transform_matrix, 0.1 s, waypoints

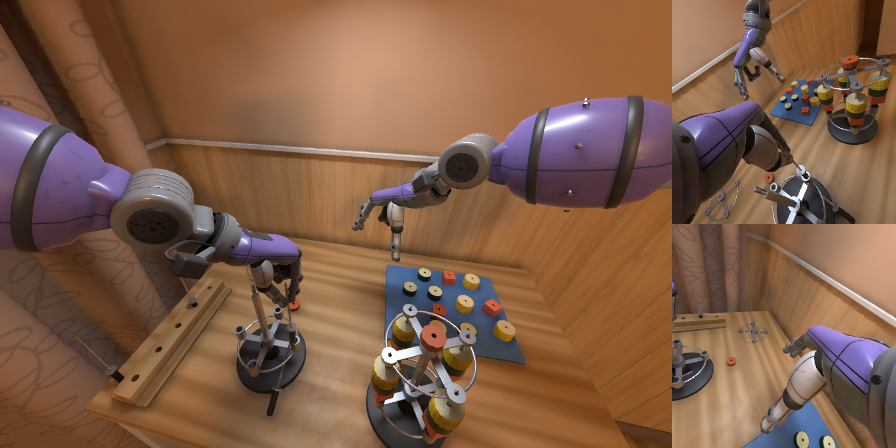R 510 -81 223, -14 22 -97, 85 53 0, 96, tips 15 -12 123, 24 104 125, 6 106 125, -10 40 66. L 374 80 208, -11 -11 -99, -64 77 -1, 0, tips 15 -40 124, 16 -54 125, 6 -45 63, -10 -43 55. Base. Camera 115 0 533, 82 0 -57, 0 -100 0
right matrix: -0.506 0.851 -0.139 0.510 0.822 0.525 0.220 -0.081 0.260 -0.003 -0.965 0.223; gripper: 0.096; thumb: 0.015 -0.012 0.123; index: 0.024 0.104 0.125; middle: 0.006 0.106 0.125; ring: -0.010 0.040 0.066
left matrix: -0.758 -0.642 -0.115 0.374 -0.633 0.766 -0.111 0.080 0.159 -0.011 -0.987 0.208; gripper: 0.000; thumb: 0.015 -0.040 0.124; index: 0.016 -0.054 0.125; middle: 0.006 -0.045 0.063; ring: -0.010 -0.043 0.055
base: 0.000 0.000 0.000

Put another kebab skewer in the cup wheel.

right thumb: 0.015 -0.013 0.123; index: 0.023 0.106 0.124; middle: 0.006 0.107 0.125; ring: -0.010 0.041 0.065
left matrix: -0.760 -0.642 -0.098 0.376 -0.632 0.766 -0.119 0.081 0.151 -0.029 -0.988 0.205; thumb: 0.018 -0.052 0.120; index: 0.018 -0.042 0.121
base: 0.000 0.000 0.001
